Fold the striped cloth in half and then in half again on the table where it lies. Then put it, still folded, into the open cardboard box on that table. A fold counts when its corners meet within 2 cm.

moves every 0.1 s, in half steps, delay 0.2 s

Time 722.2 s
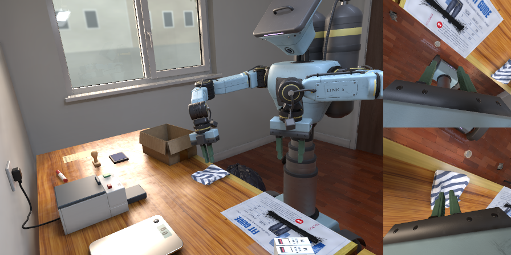C517 R509613493513598483592482464012e512551577 L569589435501600501417501556051e640532416

R527498486506446515500
R525498487506448513497
R519502487507448511500
R517508487506444509500
R517510487506444507500
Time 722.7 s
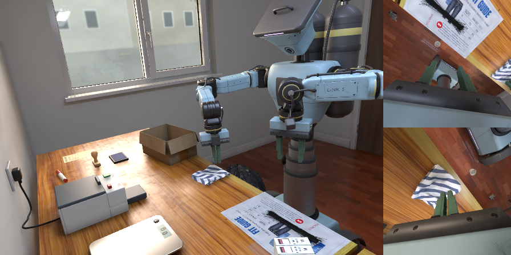C517 R516612490505600494599496514005e514548568 L569588435501600501417501556051e640532416

R516510490506450507500
R509506494503470503500
R503502497501490502504
R500500500500498500504
hold
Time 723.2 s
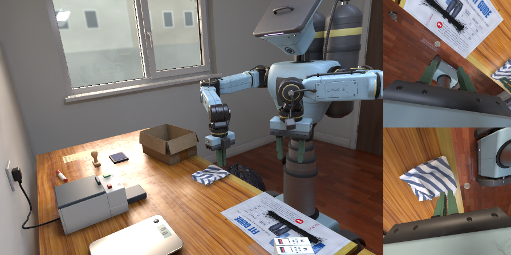C517 R520614487500600500586500552006e517548561 L569589435501600501417501556051e640532416

hold
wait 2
R496522507500496500503
R493542512500492500503
R494542510500492500497
R499530502
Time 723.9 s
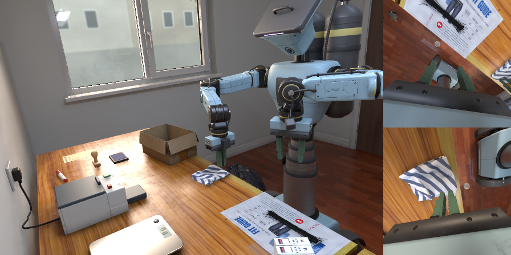C517 R519616487500600500585500553010e517549561 L569589435501600501417501556051e640532416

R500516500
hold
hold
R500500500
hold
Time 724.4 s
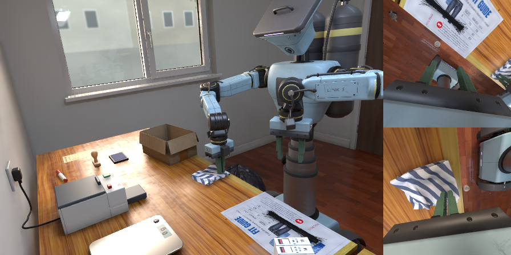C517 R519623489500600500583500556005e517553562 L569589435501600501417501556051e640532416

hold
R500504500501500502500
R500512500501500504500
R500516500
R500510500499500502500
R501506502498500501497
hold
R498506499500500500513
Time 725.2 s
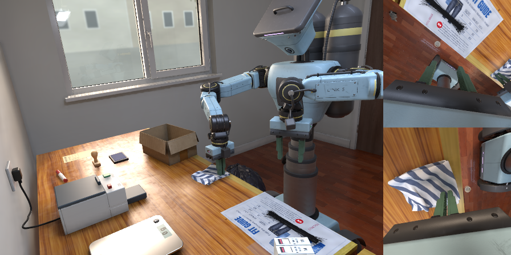C517 R519625489498600500583502556005e518554562 L569588435501600501417501556051e640532416

R493504496499500502500
R490504494499500504525
R488504495499500504500
R488504493499500502538
R488504493
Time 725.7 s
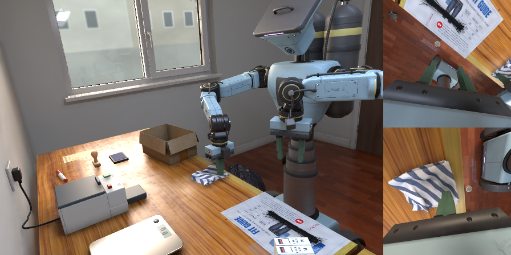C517 R518625488497600498583503556000e518554562 L569588435501600501417501556051e640532416

R490504492500500500525
R490504492502500499500
R488506493502498499513
R485504492502500499500
R488504493501500498513
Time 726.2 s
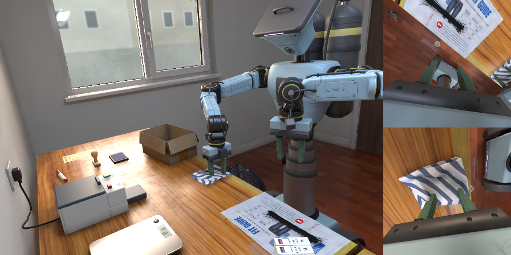C517 R515625486496600498583504556051e519554560 L569588435501600501417501556051e640532416

R487504491
R490504492502500499513
R487504491502500499500
R487504491500500500512
R488504493500500500500
